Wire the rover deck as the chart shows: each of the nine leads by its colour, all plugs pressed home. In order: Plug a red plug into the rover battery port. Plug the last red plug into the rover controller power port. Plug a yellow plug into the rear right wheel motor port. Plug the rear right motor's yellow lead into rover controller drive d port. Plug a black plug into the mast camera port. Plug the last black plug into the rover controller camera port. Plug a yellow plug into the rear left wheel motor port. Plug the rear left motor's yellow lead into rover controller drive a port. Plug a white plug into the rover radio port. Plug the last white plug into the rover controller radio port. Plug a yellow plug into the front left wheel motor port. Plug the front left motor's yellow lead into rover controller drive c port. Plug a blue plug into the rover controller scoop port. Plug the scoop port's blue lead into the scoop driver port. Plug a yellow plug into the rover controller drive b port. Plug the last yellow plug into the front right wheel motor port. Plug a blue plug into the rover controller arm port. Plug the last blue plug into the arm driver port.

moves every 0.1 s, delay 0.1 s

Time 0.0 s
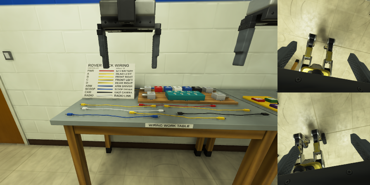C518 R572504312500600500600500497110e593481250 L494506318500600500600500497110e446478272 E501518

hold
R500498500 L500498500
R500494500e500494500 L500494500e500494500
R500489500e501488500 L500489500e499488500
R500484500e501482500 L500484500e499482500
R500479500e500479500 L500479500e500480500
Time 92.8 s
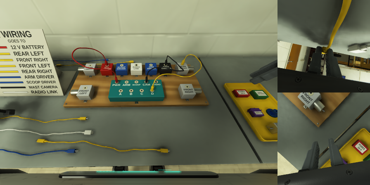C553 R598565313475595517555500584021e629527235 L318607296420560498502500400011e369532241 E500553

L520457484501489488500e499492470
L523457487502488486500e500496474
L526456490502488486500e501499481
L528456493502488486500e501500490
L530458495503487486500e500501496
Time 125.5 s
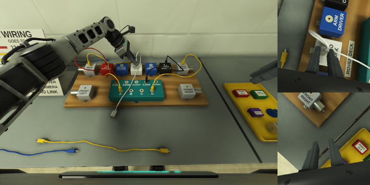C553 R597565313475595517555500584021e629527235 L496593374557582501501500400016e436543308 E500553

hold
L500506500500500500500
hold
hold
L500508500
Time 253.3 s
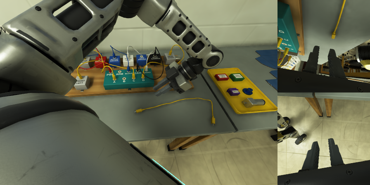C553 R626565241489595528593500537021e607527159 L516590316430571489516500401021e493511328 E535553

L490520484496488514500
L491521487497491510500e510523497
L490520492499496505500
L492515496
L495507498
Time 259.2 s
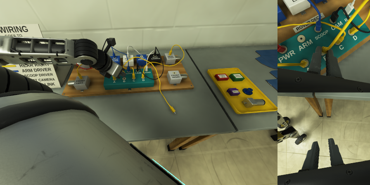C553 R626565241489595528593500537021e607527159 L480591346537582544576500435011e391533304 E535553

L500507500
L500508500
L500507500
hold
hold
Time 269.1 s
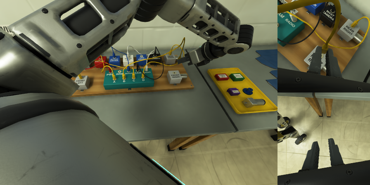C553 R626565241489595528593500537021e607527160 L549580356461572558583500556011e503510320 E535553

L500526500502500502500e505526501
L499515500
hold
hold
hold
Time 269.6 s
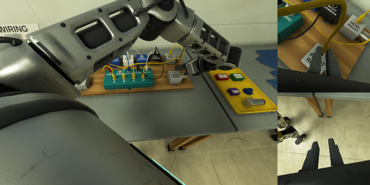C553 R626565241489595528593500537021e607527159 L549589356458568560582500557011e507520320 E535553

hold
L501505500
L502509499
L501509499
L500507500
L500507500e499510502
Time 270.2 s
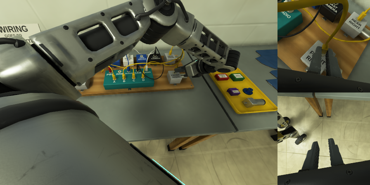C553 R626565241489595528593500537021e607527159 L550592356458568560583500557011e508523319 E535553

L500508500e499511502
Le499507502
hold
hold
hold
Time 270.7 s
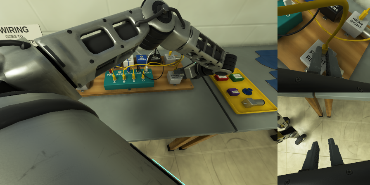C553 R626566241489595528593500537021e607527159 L549595356458567561582500557011e508527320 E535553

L500507499
L500510500
L500512500
L500514500
L500511500
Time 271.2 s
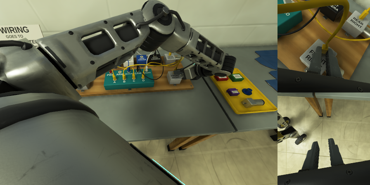C553 R626566241489595528593500537021e607527160 L550596356458567561582500557011e508528320 E535553

hold
hold
L500504500
L501499499
L501498499
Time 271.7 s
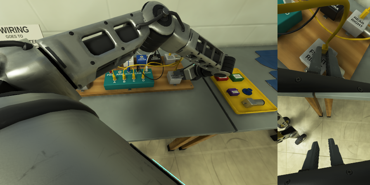C553 R626566241489595528593500537021e607527159 L549596356458567561582500557011e508528319 E535553

hold
hold
hold
L501498499501500500511
hold
L501497498
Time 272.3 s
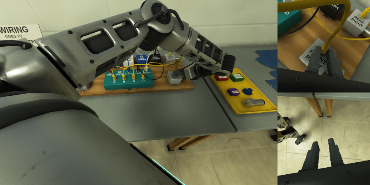C553 R626566241489595528593500537021e607527159 L550596356458568561582500557022e507527320 E535553

L507488490
L514477479
L520468471
L522465468499500500500
L523462470498503499500e513479482
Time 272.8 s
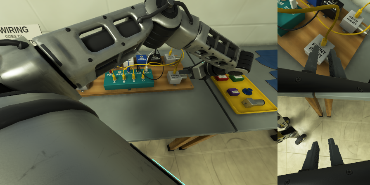C553 R626566241489595528593500537021e607527159 L555586348459568561583500556022e510523316 E535553

L521460474497507498500e506474487
L514457484495512497500e493468499
L505456495493515497500e480466511
L494458505492516497500e470466519
L488462510492517497500e462469522
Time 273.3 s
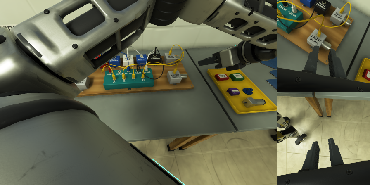C553 R626565241489595528593500537021e607527160 L563563337471574561591500542022e509508313 E535553

L484463512492517497500e459473522
L483463512492517498500e458478520
L479467512491517499500e457483518
L475473512491516499507
L470480513491516500500
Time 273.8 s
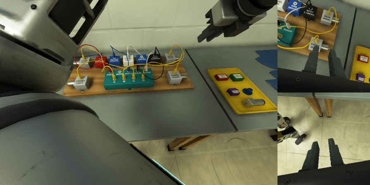C553 R626565241489595528593500537021e607527159 L555544343494583555599500511022e487494325 E535553

L467487514491517501500
L464494515491517501500
L462499515491516501500
L460501514492516502500e452510508
L459502513492517503500e454510504
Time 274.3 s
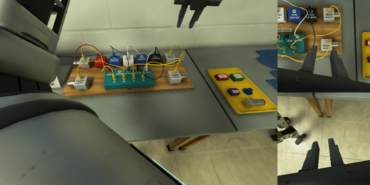C553 R626565241489595528593500537021e607527159 L537537350509591540598500480029e461496333 E535553

L458501513492517503500
L457501513492517504500
L455501513492517505500
L454501514492517505500
L453501514493517505500
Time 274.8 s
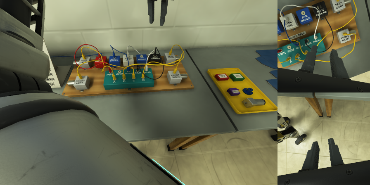C553 R626565241489595528593500537021e607527159 L514538358513597522586500450029e438503334 E535553

L452500514493517506500
L451500515494517506500e477508493
L451501516494517507500e480505492
L449501516494517507500
L448500517495517507500
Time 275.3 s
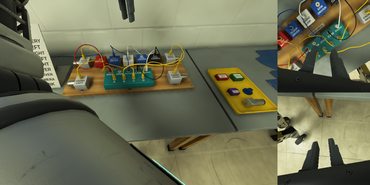C553 R626565241489595528593500537021e607527159 L487538366508600506566500425029e423508331 E535553

L448500518496517508500
L448500519496517508500
L447500520496517508500e492495494
L447500521497517509500e493488492
L447499522498516509500e495488493
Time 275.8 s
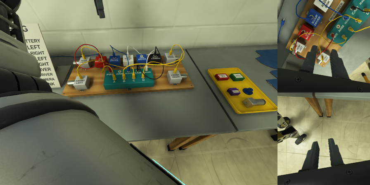C553 R626565241489595528593500537021e607527159 L459538376495600497539499408029e417510328 E535553

L448500522499516509500e497493496
L449502524499517509500e500497499
L449505525500517509500e500501500
L452514525500516509500e499504500
L456524524501516509500
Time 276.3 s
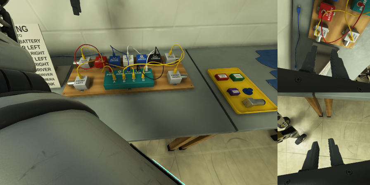C553 R626565241489595528593500537021e607527159 L431539388479598497510499400029e416508326 E535553

L463535522501517510500
L469542520502518510500
L474544520503518509500
L476545520503517509500
L478546520503517509500
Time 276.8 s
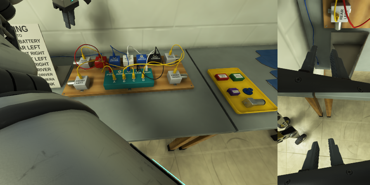C553 R626565241489595528593500537021e607527159 L412558399464593507479499402029e412515326 E535553

L479546521504518508500
L480546523505518508500
L481545523505517508500
L483543522505516507500
L486540521505515505500
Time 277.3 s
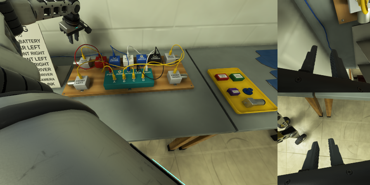C553 R626565241489595528593500537021e607527159 L400583410455586525450499414029e411523326 E535553

L490533516504510503500
Re500500499 L494525510e508515506
L498514505
hold
hold
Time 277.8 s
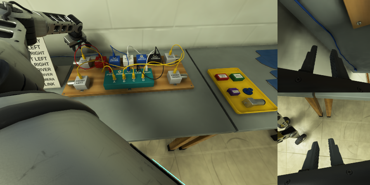C553 R626565241489595528593500537021e607527159 L394598416455582535438500422029e415530329 E535553

hold
L497513499
L494525498
L493527499
L494523500
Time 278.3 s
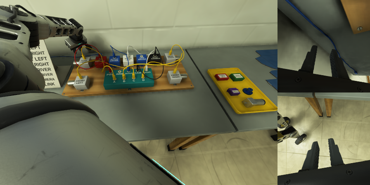C553 R626565241489595528593500537021e607527159 L393603416455582536438500422029e416532330 E535553

L496517501
L497511502
L499505502
hold
L499502500500500500471
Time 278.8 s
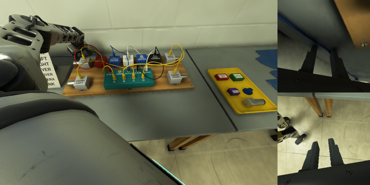C553 R626565241489595528593500537021e607527160 L391611417455582536438500422029e420537331 E535553

hold
hold
hold
hold
hold
L500488498
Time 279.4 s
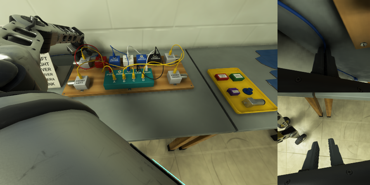C553 R626565241489595528593500537021e607527160 L391611417455582536438500421003e420537332 E535553

L501473494
L500460490
L501454490500500501500
L501451491500501501500
L502450493501502500500
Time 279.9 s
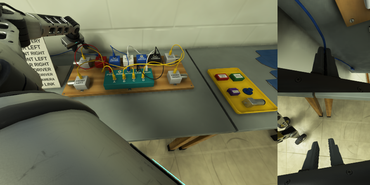C553 R626565241489595528593500537021e607527160 L391596413455582536438500422003e409529325 E535553

L502449494504503500500
L503448495506505500500
L503448496506506500500
L503448497507506500500
L503448498509506498500
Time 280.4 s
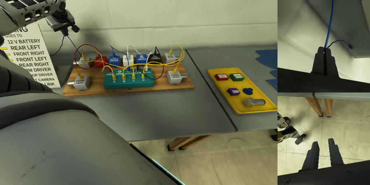C553 R626565241489595528593500537021e607527160 L393568410458579545432506427003e399527315 E535553

L504448498511507496500
L504448498511508495500
L505448499512508495500
L505448498512507495500
Re500499500 L505448497511507495500e499503499
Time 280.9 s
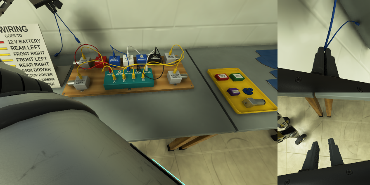C553 R626565241489595528593500537021e607527159 L395540409471570565424524440003e394529309 E535553

L505448496511507495500
L506449493511507495500
L508452486508507495500
L509455478505507495500
L511463469502506494500
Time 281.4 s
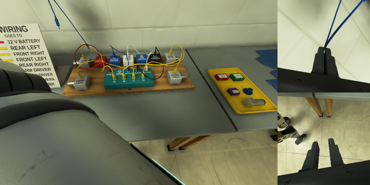C553 R626565241489595528593500537021e607526159 L398512405487558580421542456003e394529309 E535553

L513471462499506494500
L514479457496506494500
L515486453494506494500
L516492451491506494500
L516497453490506494500
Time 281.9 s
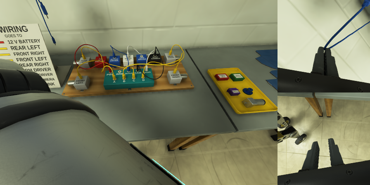C553 R626565241489595528593500537021e607526159 L405497384502561579421550464003e394528308 E535553

L511500468492504496500
Re500501500 L505502484496502498500e497498496
Re500502500 L503502493497501499500e495496493
L503500494498501499500e496496493
Re500499500 L503499493499501499500e496497494
